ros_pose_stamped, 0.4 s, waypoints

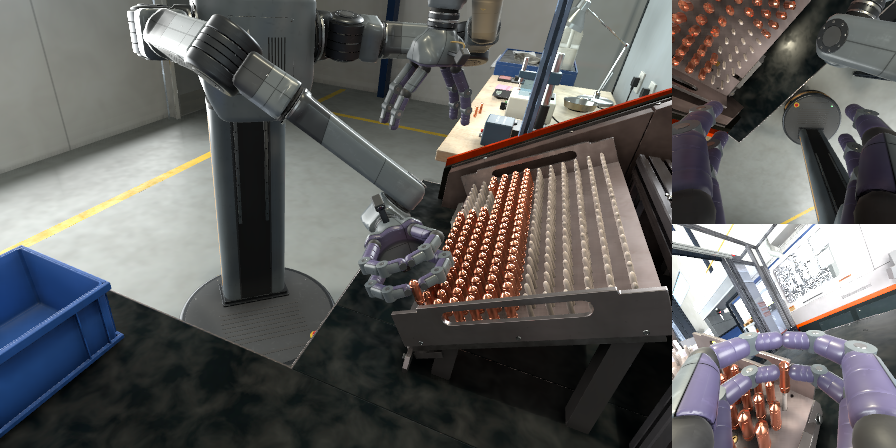R 801 76 159, 93 -31 17, -21 -88 -44, 0, tips 22 -10 155, 22 7 155, -22 15 155, -22 -15 156. L 440 291 281, 0 0 -100, 0 -100 0, 151, tips 22 88 176, 22 -88 176, -22 -88 176, -22 88 176. Camera 1220 -228 546, -79 33 -51, 35 93 7
right_pose: {position: {x: 0.8014, y: 0.0763, z: 0.1588}, orientation: {x: -0.594, y: 0.244, z: -0.764, w: 0.053}}
right_gripper: {position: 0.0000}
right_thumb: {thumb_x: 0.0221, thumb_y: -0.0096, thumb_z: 0.1554}
right_index: {index_x: 0.0221, index_y: 0.0068, index_z: 0.1554}
right_middle: {middle_x: -0.0221, middle_y: 0.0145, middle_z: 0.1554}
right_ring: {ring_x: -0.0221, ring_y: -0.0146, ring_z: 0.1555}
left_pose: {position: {x: 0.4398, y: 0.2905, z: 0.2807}, orientation: {x: 1.000, y: 0.001, z: 0.000, w: 0.000}}
left_gripper: {position: 0.1513}
left_thumb: {thumb_x: 0.0221, thumb_y: 0.0876, thumb_z: 0.1759}
left_index: {index_x: 0.0221, index_y: -0.0877, index_z: 0.1758}
left_middle: {middle_x: -0.0221, middle_y: -0.0877, middle_z: 0.1758}
left_ring: {ring_x: -0.0221, ring_y: 0.0877, ring_z: 0.1758}

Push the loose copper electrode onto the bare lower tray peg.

right_pose: {position: {x: 0.8022, y: 0.0774, z: 0.1564}, orientation: {x: -0.596, y: 0.243, z: -0.763, w: 0.054}}
right_gripper: {position: 0.0008}
right_thumb: {thumb_x: 0.0221, thumb_y: -0.0082, thumb_z: 0.1551}
right_index: {index_x: 0.0221, index_y: 0.0055, index_z: 0.1545}
right_middle: {middle_x: -0.0221, middle_y: 0.0123, middle_z: 0.1546}
right_ring: {ring_x: -0.0221, ring_y: -0.0123, ring_z: 0.1549}
left_pose: {position: {x: 0.4396, y: 0.2898, z: 0.2811}, orientation: {x: 1.000, y: 0.001, z: 0.000, w: 0.000}}
